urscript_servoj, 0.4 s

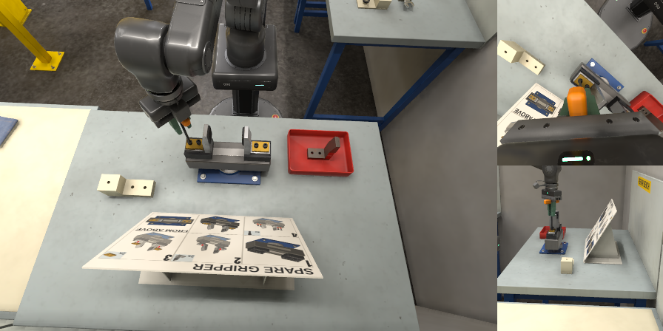R joints 10 27 82 0 71 127, 519 -147 222, 0 0 -100, -68 73 0, 17. Torso joints 486. Camera 830 9 719, -39 1 -92, -1 100 2
servoj([0.1759, 0.4756, 1.4306, 0.0031, 1.2328, 2.2144])
rq_move(216)
set_torso([0.486])

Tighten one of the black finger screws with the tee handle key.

servoj([0.1741, 0.4694, 1.4152, 0.0028, 1.2575, 2.0932])
rq_move(254)
